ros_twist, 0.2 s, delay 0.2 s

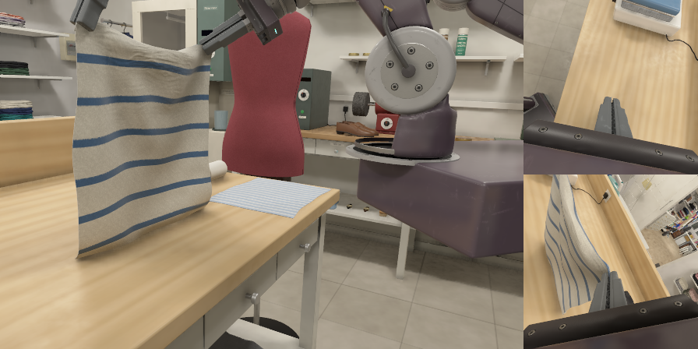R 449 385 1225, 23 80 -55, 60 33 73, 2. L 245 594 1232, -27 35 -90, 72 69 6, 2. Camera -385 535 1154, 93 -31 -22, -31 -95 4

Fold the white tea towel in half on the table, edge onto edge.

right_twist: {linear: {x: -0.100, y: -0.101, z: -0.130}, angular: {x: -0.54, y: 0.45, z: 0.16}}
right_gripper: {position: 0.000}
left_twist: {linear: {x: -0.102, y: -0.102, z: -0.138}, angular: {x: -0.02, y: 0.00, z: 0.02}}
left_gripper: {position: 0.000}
